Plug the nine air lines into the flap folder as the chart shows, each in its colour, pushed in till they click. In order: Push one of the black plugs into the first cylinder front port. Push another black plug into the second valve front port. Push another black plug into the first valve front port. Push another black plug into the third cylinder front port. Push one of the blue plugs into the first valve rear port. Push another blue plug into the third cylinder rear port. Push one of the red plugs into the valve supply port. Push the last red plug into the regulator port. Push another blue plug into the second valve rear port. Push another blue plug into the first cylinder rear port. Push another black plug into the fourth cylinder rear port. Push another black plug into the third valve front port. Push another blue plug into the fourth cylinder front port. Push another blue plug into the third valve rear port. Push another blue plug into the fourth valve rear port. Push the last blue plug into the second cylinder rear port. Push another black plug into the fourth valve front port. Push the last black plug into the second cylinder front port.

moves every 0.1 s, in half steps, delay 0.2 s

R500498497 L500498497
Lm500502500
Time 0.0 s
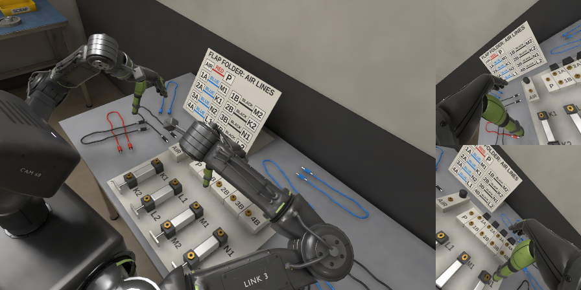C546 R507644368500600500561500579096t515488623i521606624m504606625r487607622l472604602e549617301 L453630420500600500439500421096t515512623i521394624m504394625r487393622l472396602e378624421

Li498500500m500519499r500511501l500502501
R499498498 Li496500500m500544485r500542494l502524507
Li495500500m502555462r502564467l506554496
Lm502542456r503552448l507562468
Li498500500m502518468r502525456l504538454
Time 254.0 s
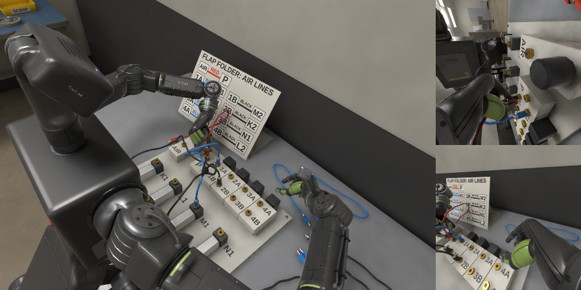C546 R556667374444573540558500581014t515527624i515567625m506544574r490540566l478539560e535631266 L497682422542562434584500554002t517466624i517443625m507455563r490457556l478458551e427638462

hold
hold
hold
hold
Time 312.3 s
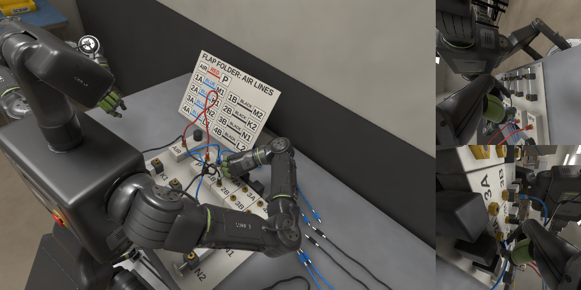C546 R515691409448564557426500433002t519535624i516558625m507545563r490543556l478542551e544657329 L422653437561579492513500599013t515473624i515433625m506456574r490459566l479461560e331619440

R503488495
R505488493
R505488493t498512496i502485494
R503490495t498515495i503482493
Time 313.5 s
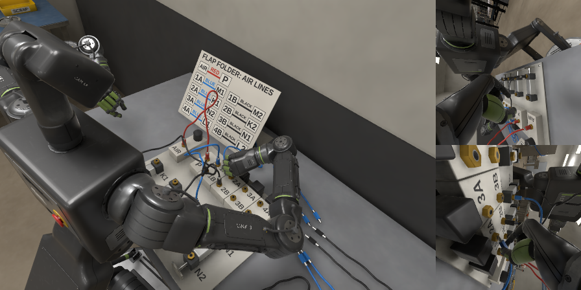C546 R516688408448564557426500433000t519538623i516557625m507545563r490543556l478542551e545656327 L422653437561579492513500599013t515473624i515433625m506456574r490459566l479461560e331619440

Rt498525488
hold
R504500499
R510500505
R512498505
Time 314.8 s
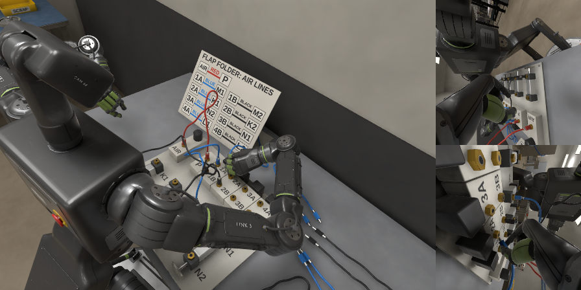C546 R518687409448564557426500433000t521539623i516557625m507545563r490543556l478542551e545656328 L422653437561579492513500599013t515473624i515433625m506456574r490459566l479461560e331619440

hold
Rt496520492i505476488
Rt499516494i503484493m500500499
R499498498t503511497i502489496
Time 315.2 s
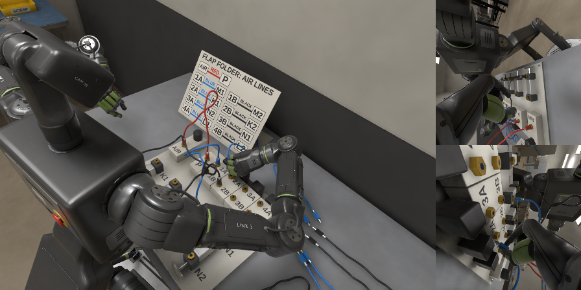C546 R519687408448564557426500433000t514536623i516554624m507545563r490543556l478542551e545655328 L422653437561579492513500599013t515473624i515433625m506456574r490459566l479461560e331619440

Rt507512496i502490496
hold
Rt506513496m500500501
hold
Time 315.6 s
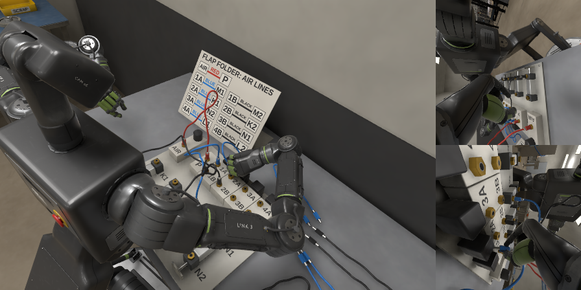C546 R519687408448564557426500433000t511535624i517554624m507545562r490543556l478542551e545655328 L422653437561579492513500599013t515473624i515433625m506456574r490459566l479461560e331619440

hold
hold
hold
Ri501490496
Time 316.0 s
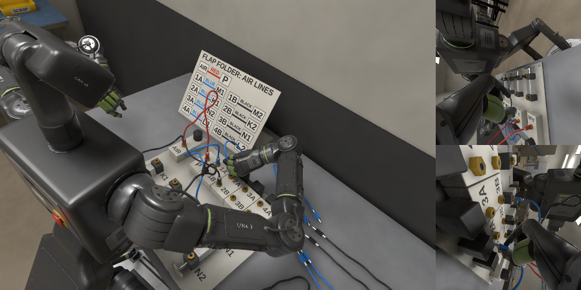C546 R519687408448564557426500433000t514535624i517554624m507545563r490543556l478542551e545655328 L422653437561579492513500599013t515473624i515433625m506456574r490459566l479461560e331619440

hold
R500496497501500502500
R500490494504502505500
R499486490509504508500
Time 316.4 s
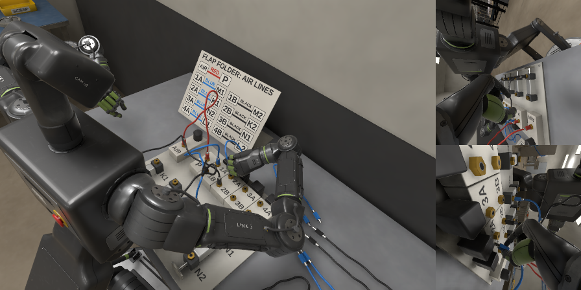C546 R519687408448564557426500433000t514535624i516555624m507545563r490543556l478542551e545655328 L422653437561579492513500599013t515473624i515433625m506456574r490459566l479461560e331619440

R498488486516506513500
R499492480521508519500t504513496
R499498474524506519500e495514451
R499500474524506519500
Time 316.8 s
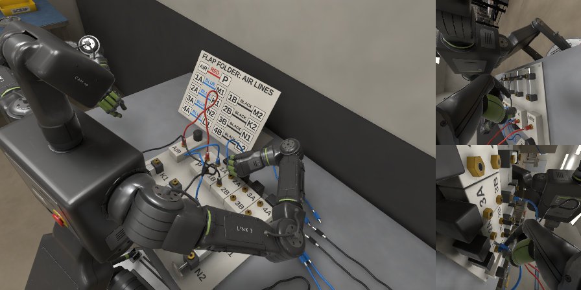C546 R519685407446557562424500435000t515535624i516555624m507545563r490543556l478542551e545657324 L422653437561579492513500599013t515473624i515433625m506456574r490459566l479461560e331619440

R500502479524506519500
R501502486520504517500
R502502493511502509500t499513496
hold
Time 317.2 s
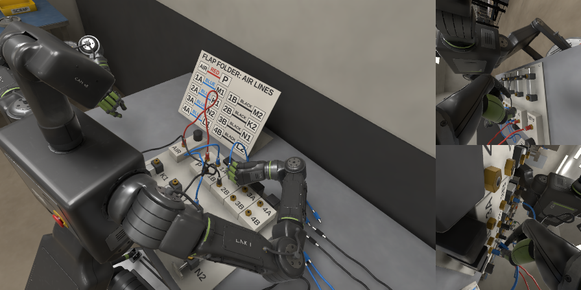C546 R519684402443537573421500438000t518535624i516555624m507545563r490543556l478542551e543660314 L422653437561579492513500599013t515473624i515433625m506456574r490459566l479461560e331620440

R499498498
hold
hold
hold
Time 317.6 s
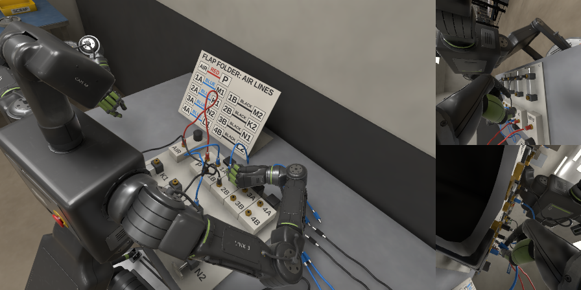C546 R519684402442531575421500439000t517535624i516556624m507545563r490543556l478542551e542661313 L422653437561579492513500599013t515473624i515433625m506456574r490459566l479461560e331620440

hold
hold
hold
hold
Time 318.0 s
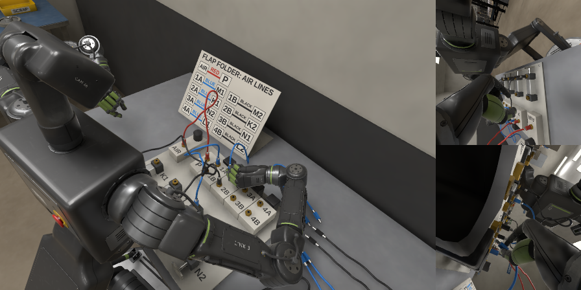C546 R519684402442531575421500439000t517535624i516556624m507545563r490543556l478542551e542661313 L422653437561579492513500599013t515473624i515433625m506456574r490459566l479461560e331620440

hold
hold
hold
hold
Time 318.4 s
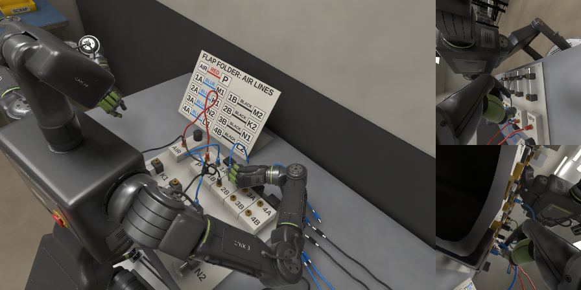C546 R519684402442531575421500439000t517535624i516556624m507545563r490543556l478542551e542661313 L422653437561579492513500599013t515473624i515433625m506456574r490459566l479461560e331620440

hold
hold
hold
hold
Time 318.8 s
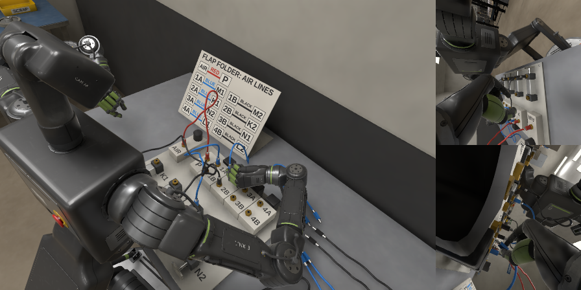C546 R519684402442531575421500439000t517535624i516556624m507545563r490543556l478542551e542661313 L422653437561579492513500599013t515473624i515433625m506456574r490459566l479461560e331620440

hold
hold
hold
hold
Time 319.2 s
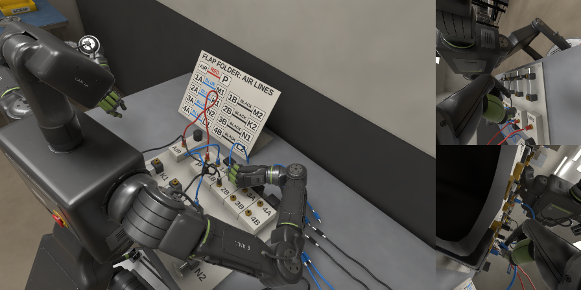C546 R519684402442531575421500439000t517535624i516556624m507545563r490543556l478542551e542661313 L422653437561579492513500599013t515473624i515433625m506456574r490459566l479461560e331620440

hold
hold
hold
hold
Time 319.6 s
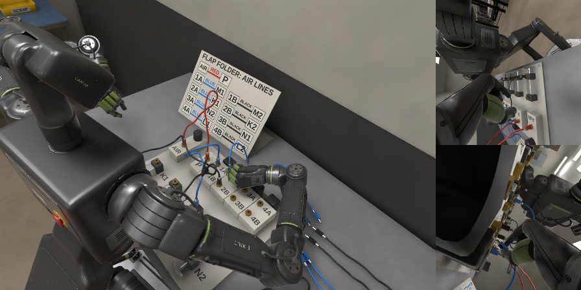C546 R519684402442531575421500439000t517535624i516556624m507545563r490543556l478542551e542661313 L422653437561579492513500599013t515473624i515433625m506456574r490459566l479461560e331620440

hold
hold
hold
hold
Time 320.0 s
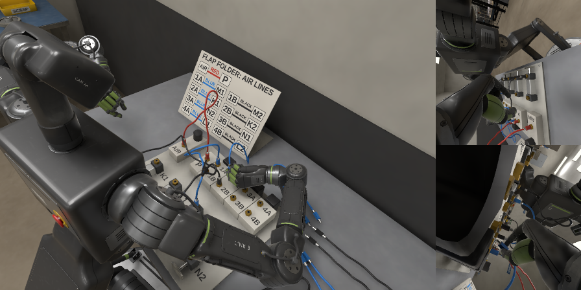C546 R519684402442531575421500439000t517535624i516556624m507545563r490543556l478542551e542661313 L422653437561579492513500599013t515473624i515433625m506456574r490459566l479461560e331620440

hold
hold
hold
hold
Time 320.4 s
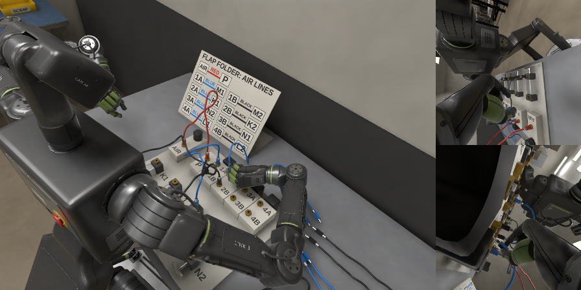C546 R519684402442531575421500439000t517535624i516556624m507545563r490543556l478542551e542661313 L422653437561579492513500599013t515473624i515433625m506456574r490459566l479461560e331620440

hold
hold
hold
hold
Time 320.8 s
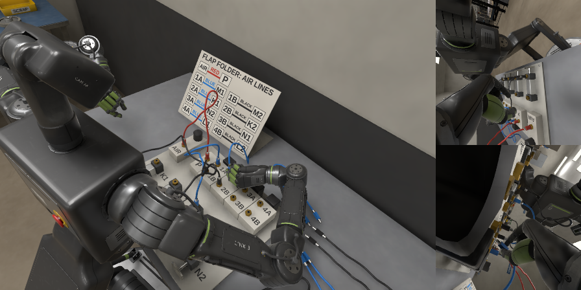C546 R519684402442531575421500439000t517535624i516556624m507545563r490543556l478542551e542661313 L422653437561579492513500599013t515473624i515433625m506456574r490459566l479461560e331620440

hold
hold
hold
hold
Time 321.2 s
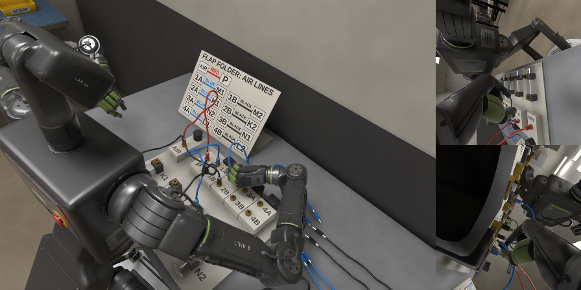C546 R519684402442531575421500439000t517535624i516556624m507545563r490543556l478542551e542661313 L422653437561579492513500599013t515473624i515433625m506456574r490459566l479461560e331620440

hold
hold
hold
hold
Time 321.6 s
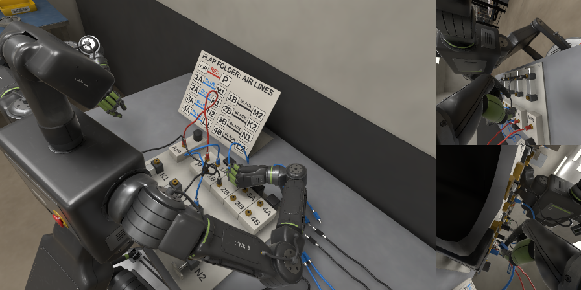C546 R519684402442531575421500439000t517535624i516556624m507545563r490543556l478542551e542661313 L422653437561579492513500599013t515473624i515433625m506456574r490459566l479461560e331620440

hold
hold
Rt499514495i502489496
hold
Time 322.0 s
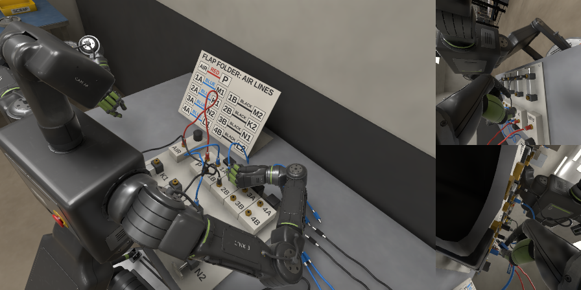C546 R519684402442531575421500439000t517535624i516556624m507545563r490543556l478542551e542661313 L422653437561579492513500599013t515473624i515433625m506456574r490459566l479461560e331620440

hold
hold
hold
hold
